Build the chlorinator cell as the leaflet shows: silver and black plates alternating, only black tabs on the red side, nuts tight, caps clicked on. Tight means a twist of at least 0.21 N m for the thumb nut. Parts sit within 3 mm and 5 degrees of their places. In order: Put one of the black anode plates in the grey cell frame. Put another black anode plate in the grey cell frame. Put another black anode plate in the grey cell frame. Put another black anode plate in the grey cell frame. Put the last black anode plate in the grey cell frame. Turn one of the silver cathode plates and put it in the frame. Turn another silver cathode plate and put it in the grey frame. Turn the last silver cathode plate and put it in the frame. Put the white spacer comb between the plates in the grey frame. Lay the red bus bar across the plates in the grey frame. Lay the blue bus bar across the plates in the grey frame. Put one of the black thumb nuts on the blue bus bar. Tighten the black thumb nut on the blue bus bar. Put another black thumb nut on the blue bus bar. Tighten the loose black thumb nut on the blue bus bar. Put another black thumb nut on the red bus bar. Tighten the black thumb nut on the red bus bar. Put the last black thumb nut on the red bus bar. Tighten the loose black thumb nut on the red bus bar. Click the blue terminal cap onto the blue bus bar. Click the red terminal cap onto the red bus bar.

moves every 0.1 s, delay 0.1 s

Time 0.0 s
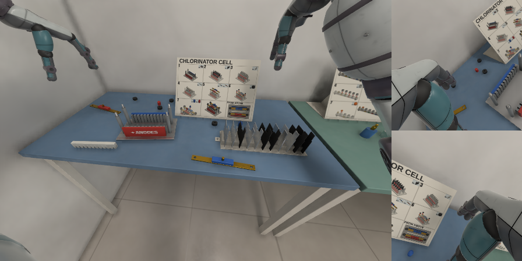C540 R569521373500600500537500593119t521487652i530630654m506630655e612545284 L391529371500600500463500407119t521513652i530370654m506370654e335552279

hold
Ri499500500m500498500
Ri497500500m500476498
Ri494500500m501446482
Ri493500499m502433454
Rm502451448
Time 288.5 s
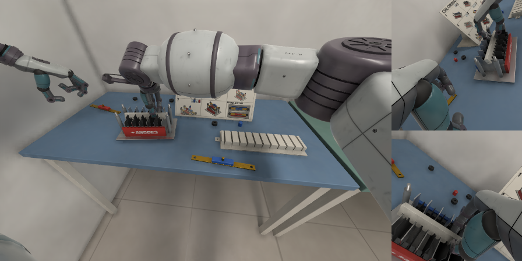C540 R453574372498600500496500600013t521541653i530574654m506574654e564515305 L370558373501600500427501431025t524473633i525410635m509445593e329556261

hold
hold
hold
hold
R500500501500499500500
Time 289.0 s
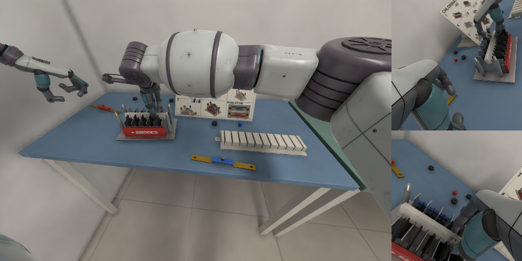C540 R453574372498600499496500600012t521541653i530574654m506573655e564515305 L370558373501600500427501431025t524473633i525410635m509445593e329556261

hold
R500500502500499500500
hold
hold
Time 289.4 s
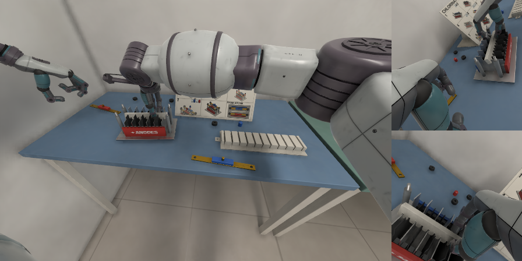C540 R453574373498600499495500600012t521541653i530574654m506573655e564516305 L370558373501600500427501431025t524473633i525410635m509445593e329556261

hold
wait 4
R500500500501499500500
R500500500503499500500
R500500499504500500500
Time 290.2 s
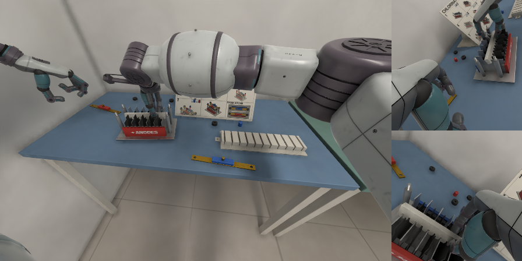C540 R453574373498600500494500600012t521541653i530574654m506573655e564516305 L370558373501600500427501431025t524473633i525410635m509445593e329556261

R500500499504500500500
R500500499504500500500
R500500499504499500500
R500500499504499500500
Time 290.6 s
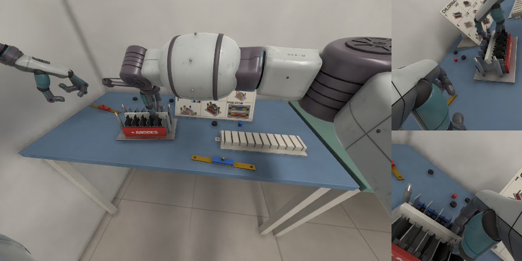C540 R453574373498600506494494600012t521541653i530574654m506573655e565515305 L370558373501600500427501431025t524473633i525410635m509445593e329556261

R500500499505500500500
R500500500504500500500
hold
hold
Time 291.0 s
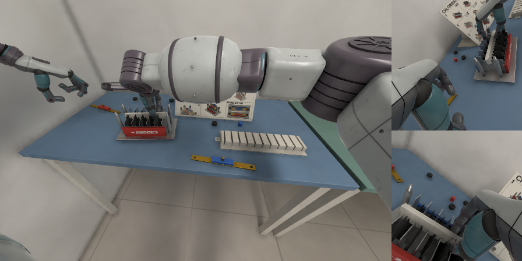C540 R453574373498599512493488599012t521541653i530574654m506573655e566515305 L370558373501600500427501431025t524473633i525410635m509445593e329556261

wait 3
Rt500502500i500499500m500499500
Rt500501500i500501500m500499500
R500501500t500499500m500501500
Ri500501500
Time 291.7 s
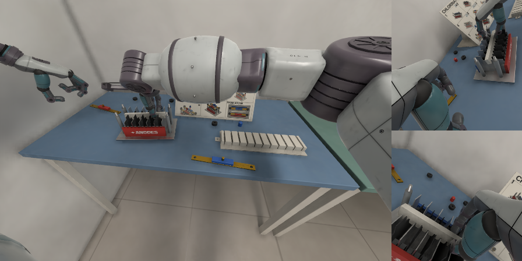C540 R453573373498599512493488599013t521540653i530574654m506573655e566515304 L370558373501600500427501431025t524473633i525410635m509445593e329556261

Rt500499500i500501500m500502500
Rt500498500i500502500m500502500
Rt500497500
Ri500501500
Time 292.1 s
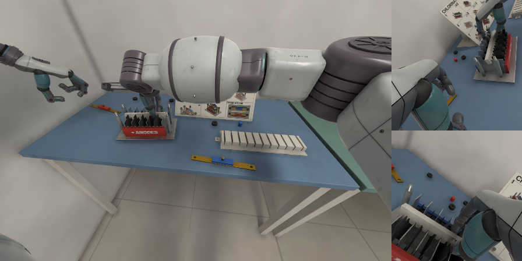C540 R453574373498599512493488599015t521540653i530576654m506575655e566515304 L370558373501600500427501431025t524473633i525410635m509445593e329556261

Rt500497500
Rt500497500
hold
hold
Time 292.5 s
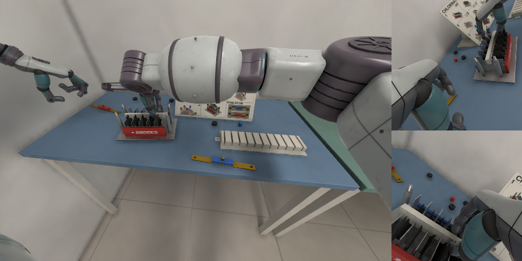C540 R453574373498599512493488599018t521538653i530577654m505576655e566515304 L370558373501600500427501431025t524473633i525410635m509445593e329556261

hold
hold
Rt501498501
R500500500
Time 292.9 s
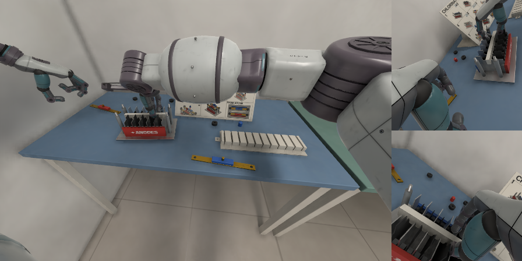C540 R453574373498599512493488599019t521537652i530577654m505576655e566515304 L370558373501600500427501431025t524473633i525410635m509445593e329556261

R500498501t501499501
R500496501
R500494501m500501500
R500491500t500502500
